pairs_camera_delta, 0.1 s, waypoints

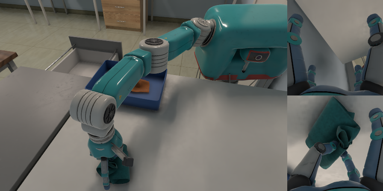R -96 180 479, 1 72 70, -100 2 -1, 2, tips 0 0 122, 75 0 122, 0 16 121, -76 0 121. L 591 13 391, 0 71 70, -100 2 -2, 126, tips 0 73 123, 73 0 123, 0 -73 123, -73 0 123. Camera 1322, 0 -71 -70

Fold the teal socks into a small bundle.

R: position x=+0 y=-2 z=-2 rotation rx=+0.0 ry=+0.0 rz=+0.1 grip=-2 thumb thumb_x=+0 thumb_y=+27 thumb_z=-26 index index_x=+1 index_y=+0 index_z=-1 middle middle_x=+0 middle_y=-39 middle_z=-34 ring ring_x=+0 ring_y=+0 ring_z=+0 | L: position x=+0 y=+0 z=+0 rotation rx=+0.4 ry=-0.2 rz=-0.5
